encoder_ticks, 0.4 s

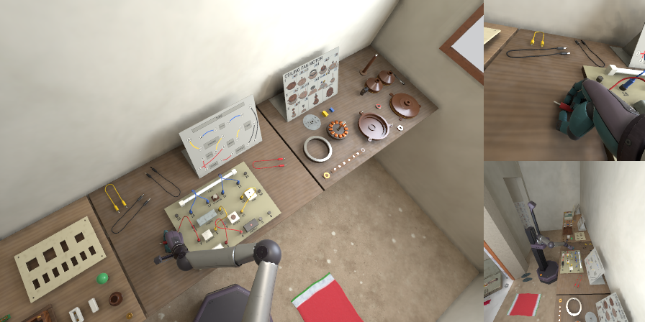R joints 30 87 58 104 30 -41 -56, 562 201 -2, 3 41 -91, 100 -8 0, 8, tips 17 31 106, 18 63 108, 7 43 74, -10 40 66, -21 39 60. Torso joints 734. Base. Camera 355 14 1323, 35 -20 -91, -31 -95 9
2392,3043,2707,3234,2392,1579,1416,8,17,31,106,18,63,108,7,43,74,-10,40,66,-21,39,60,734,0,0,2048

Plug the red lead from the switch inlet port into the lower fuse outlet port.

2393,3046,2705,3232,2389,1580,1416,7,17,31,106,17,63,108,7,43,73,-10,40,66,-21,39,59,734,0,0,2048
